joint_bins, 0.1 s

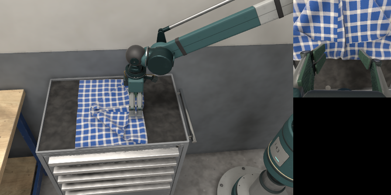R joints 13 34 124 0 90 -9, 891 -198 48, -1 0 -100, -7 -100 0, 111. Torso joints 180. Camera 963 621 1014, -10 -66 -74, -99 11 4

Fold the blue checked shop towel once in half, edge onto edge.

127 128 125 128 128 145 151 128
